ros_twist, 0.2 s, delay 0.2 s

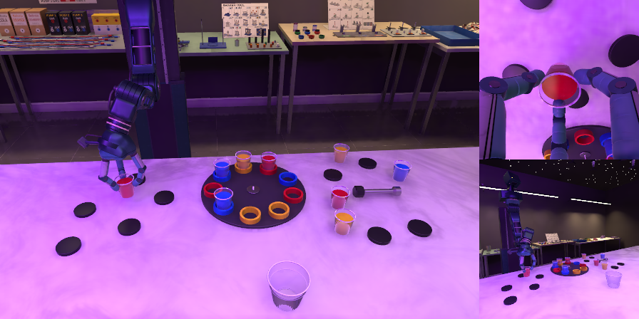R 542 -56 90, 1 0 -100, -73 68 -1, 43, tips 0 -29 152, 26 15 152, -26 15 152. Base. Camera 1371 156 671, -83 11 -54, 13 99 0

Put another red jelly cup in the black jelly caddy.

twist: {linear: {x: -0.019, y: 0.241, z: -0.001}, angular: {x: -0.02, y: 0.00, z: 0.53}}
gripper: {position: 0.028}
thumb: {thumb_x: 0.000, thumb_y: 0.000, thumb_z: 0.000}
index: {index_x: 0.000, index_y: 0.000, index_z: 0.000}
middle: {middle_x: 0.000, middle_y: 0.000, middle_z: 0.000}
cmd_vel: {linear: {x: 0.000, y: 0.000}, angular: {z: 0.00}}
